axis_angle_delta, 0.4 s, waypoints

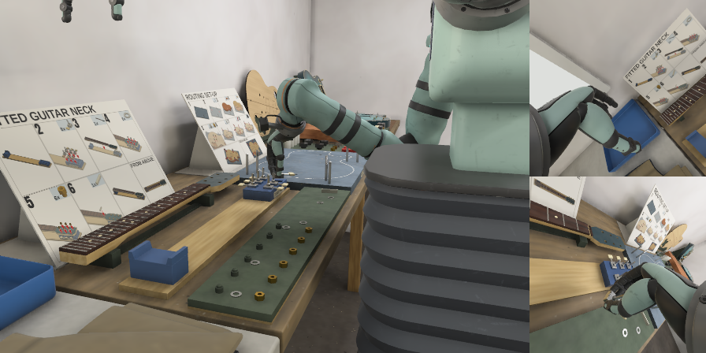R 389 -193 92, -1 0 -100, 62 -79 -1, 15, tips 13 25 104, 18 52 105, 4 53 106. L 508 255 400, 0 0 -100, -100 0 0, 47, tips 13 2 104, 12 -80 105, 5 -36 62. Base. Camera 77 774 329, 32 -92 -24, -94 -33 0

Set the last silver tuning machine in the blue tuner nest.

right position: 3.6 -11.4 -0.2; rotation: -0.03 0.00 -1.00 25.5; gripper: 0.0; thumb: 0.1 1.6 -0.5; index: -0.1 -1.1 -0.4; middle: 0.0 -0.6 -0.2
left position: 0.0 0.0 0.0; rotation: 0.99 0.15 0.08 0.1; gripper: 4.7; thumb: 0.0 0.0 0.0; index: 0.0 0.1 0.0; middle: 0.0 0.0 0.0
base: 0.0 0.0 0.0
